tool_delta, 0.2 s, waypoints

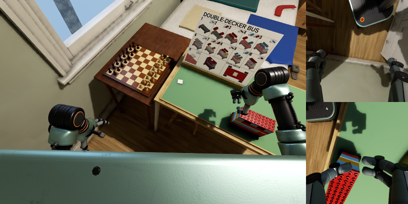R 416 623 300, 4 100 2, 6 -2 100, 18, tips 0 -18 129, 12 17 130, -12 17 131. L -253 619 148, 0 100 0, -38 0 -92, 126, tips 0 75 145, 12 -74 147, -12 -74 147. Base. Camera 771, 0 89 46, 100 0 0

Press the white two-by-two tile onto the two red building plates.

R534526509500501523501t500500500i500500500m500500500 L500500500500500500500 B500500500
